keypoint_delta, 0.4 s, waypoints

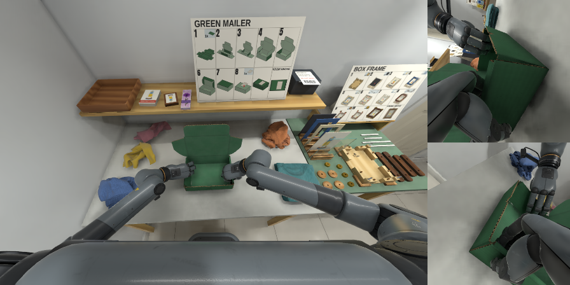R 89 665 280, 12 98 18, -99 12 1, 4, tips 16 38 122, 24 58 123, 6 59 122, -14 60 120. L -140 673 333, 7 77 63, -99 14 -6, 26, tips 17 -25 123, 25 -68 125, 6 -67 124, -14 -68 122. Base. Head 0 53. Camera 715, 0 80 60, 100 0 0

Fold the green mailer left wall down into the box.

R500507498498501498507500498t507529485i499486494m500495498r500497499 L504499519499526456490532456t500499500i500502500m500499500r500499499 B500500500
